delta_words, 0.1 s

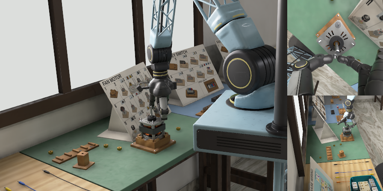R 46 603 1687, 0 100 0, -11 0 99, 11, tips 0 -18 157, 30 124 157, 0 16 160, -30 123 158. Base. Camera 1524, -2 29 96, 100 6 0

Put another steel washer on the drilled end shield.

R up 9 open 1t500500500i500500500m500500500r500501499 B500500500
